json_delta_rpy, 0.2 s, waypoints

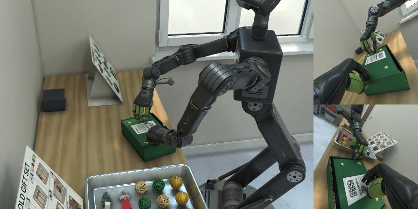R 477 170 911, 0 23 -97, 12 97 23, 7, tips 15 36 124, 21 58 126, 4 57 125, -13 58 122, -28 60 109. L 410 307 891, 24 -33 -91, -75 53 -39, 4, tips 15 -37 124, 24 -56 125, 7 -56 125, -10 -40 66, -22 -39 60. Base. Camera 233 1507 1791, 12 -85 -51, -99 -16 2

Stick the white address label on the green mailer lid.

{"right": {"position": {"x": 4.2, "y": 20.1, "z": 0.5}, "rotation": {"roll": 0.0, "pitch": 0.0, "yaw": -0.5}, "grip": 0.06, "thumb": {"thumb_x": 0.1, "thumb_y": 0.2, "thumb_z": 0.0}, "index": {"index_x": 0.0, "index_y": -0.2, "index_z": -0.1}, "middle": {"middle_x": 0.0, "middle_y": -0.2, "middle_z": -0.1}, "ring": {"ring_x": 0.0, "ring_y": 0.1, "ring_z": 0.0}, "little": {"little_x": -0.1, "little_y": 0.1, "little_z": 0.0}}, "left": {"position": {"x": -2.9, "y": 1.8, "z": -8.5}, "rotation": {"roll": 0.4, "pitch": 1.1, "yaw": 0.1}, "grip": 0.03, "thumb": {"thumb_x": 0.1, "thumb_y": -0.1, "thumb_z": 0.4}, "index": {"index_x": -0.1, "index_y": 0.2, "index_z": -0.1}, "middle": {"middle_x": -0.7, "middle_y": 1.8, "middle_z": 0.9}, "ring": {"ring_x": 0.0, "ring_y": -0.1, "ring_z": 0.5}, "little": {"little_x": 0.6, "little_y": 0.0, "little_z": -0.1}}, "base": {"forward": 0.0, "left": 0.1, "turn_left": 0.0}}
